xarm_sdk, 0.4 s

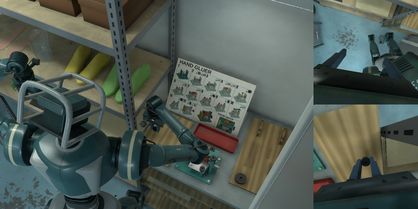R 397 -233 60, 0 0 -100, 33 94 0, 24. L 229 222 432, 0 0 -100, -34 -94 0, 110. Base. Camera -504 -402 1421, 61 11 -79, 14 -99 -2
right.set_servo_cartesian([396.6, -233.2, 60.1, 179.7, 0.1, 160.5])
right.set_gripper_position(188)
left.set_servo_cartesian([229.2, 221.6, 431.8, 180.0, 0.2, -19.9])
left.set_gripper_position(850)
base.move(0.0, 0.0, 0.0)

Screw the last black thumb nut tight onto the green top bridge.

right.set_servo_cartesian([371.2, -275.0, 108.9, 179.5, -0.1, 166.8])
right.set_gripper_position(152)
left.set_servo_cartesian([229.1, 221.4, 431.9, 180.0, 0.2, -19.9])
base.move(0.0, -0.1, 0.0)
